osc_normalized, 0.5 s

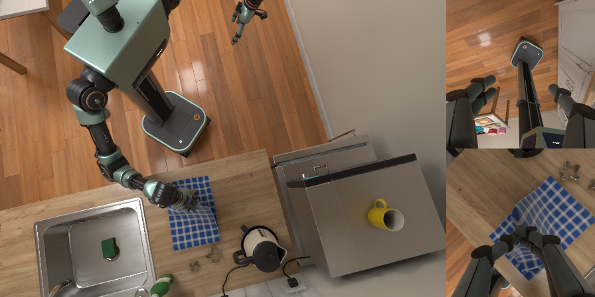R 547 -375 162, 36 4 -93, 3 -100 -3, 0, tips 0 -10 146, 12 -1 146, -12 6 147. L 327 325 316, -27 -19 -94, 42 -90 6, 87, tips 0 56 146, 12 -49 147, -12 -49 147. Camera 627 -266 1225, -9 14 -99, 85 52 0

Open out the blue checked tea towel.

[0.062, -0.135, 0.414, 0.022, -0.121, 0.018, 1.00, 0.000, 0.000, 0.000, 0.000, 0.000, 0.000, 0.000, 0.000, 0.000, 0.103, -0.065, -0.018, -0.121, 0.350, 0.438, 0.08, 0.000, -0.084, 0.000, 0.000, 0.066, 0.000, 0.000, 0.066, 0.000]
